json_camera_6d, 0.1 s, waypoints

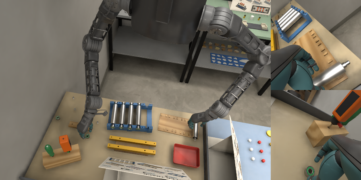R -287 262 1278, -6 62 78, -57 62 -53, 23, tips 15 20 124, 15 74 126, 6 43 74, -10 40 66. L 386 217 1344, 14 66 74, 97 8 -25, 39, tips 15 -20 124, 21 -74 125, 4 -73 125, -13 -74 122. Base. Camera 1211, 6 -63 -78
{"right": {"position": [-0.287, 0.262, 1.278], "rotation": [0.819, 0.477, -0.319, -0.571, 0.624, -0.534], "gripper": 0.023, "thumb": [0.015, 0.020, 0.124], "index": [0.015, 0.074, 0.126], "middle": [0.006, 0.043, 0.074], "ring": [-0.010, 0.040, 0.066]}, "left": {"position": [0.386, 0.217, 1.344], "rotation": [0.221, -0.744, 0.631, 0.966, 0.076, -0.249], "gripper": 0.039, "thumb": [0.015, -0.020, 0.124], "index": [0.021, -0.074, 0.125], "middle": [0.004, -0.073, 0.125], "ring": [-0.013, -0.074, 0.122]}, "base": [0.000, 0.000, 0.000]}

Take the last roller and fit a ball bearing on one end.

{"right": {"position": [-0.287, 0.273, 1.291], "rotation": [0.815, 0.480, -0.325, -0.577, 0.622, -0.529], "gripper": 0.023, "thumb": [0.015, 0.020, 0.124], "index": [0.015, 0.073, 0.126], "middle": [0.006, 0.043, 0.073], "ring": [-0.010, 0.040, 0.066]}, "left": {"position": [0.384, 0.230, 1.360], "rotation": [0.221, -0.747, 0.627, 0.966, 0.080, -0.245], "gripper": 0.040, "thumb": [0.015, -0.019, 0.124], "index": [0.021, -0.074, 0.125], "middle": [0.004, -0.074, 0.125], "ring": [-0.013, -0.075, 0.122]}, "base": [0.000, 0.000, 0.000]}
